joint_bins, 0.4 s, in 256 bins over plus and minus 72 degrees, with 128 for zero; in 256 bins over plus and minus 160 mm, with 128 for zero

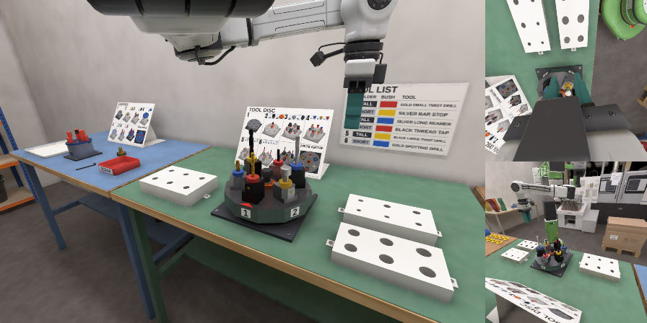R joints -2 88 84 104 -90 -97 28, 607 -341 311, 0 0 -100, -77 64 0, 31. Torso joints 554. Base. Camera 188 6 415, 91 -21 -36, -24 -97 -4

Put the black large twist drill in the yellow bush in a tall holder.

143 124 131 131 133 130 110 85 130 128 128 128
